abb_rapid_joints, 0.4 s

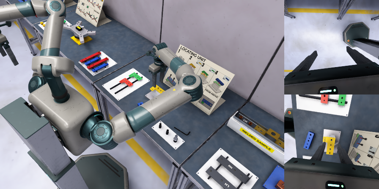R joints 109 30 -103 97 -74 85 -16, 616 -135 134, 0 0 -100, 98 -18 0, 52. L joints 128 20 49 122 47 90 25, 77 570 316, 0 0 -100, 0 -100 0, 128. Torso joints 629. Base. Camera -199 -664 1069, 53 43 -73, 63 -78 0
T_ROB_R: MoveAbsJ [109.5,29.8,-103.0,96.6,-73.6,85.1,-15.5], vmax, fine, tool0;
T_ROB_R: g_MoveTo 51.6;
T_ROB_L: MoveAbsJ [128.0,19.6,48.7,121.9,46.8,90.3,25.1], vmax, fine, tool0;
T_ROB_L: g_MoveTo 128.0;
Set_torso [629.5];
Set_base [0.0,0.0,0.0];

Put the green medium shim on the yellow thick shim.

T_ROB_R: MoveAbsJ [105.2,13.7,-102.1,82.2,-74.1,83.6,-14.5], vmax, fine, tool0;
T_ROB_R: g_MoveTo 53.6;
T_ROB_L: MoveAbsJ [128.0,19.6,48.7,121.9,46.8,90.2,25.1], vmax, fine, tool0;
Set_base [0.0,0.1,0.0];
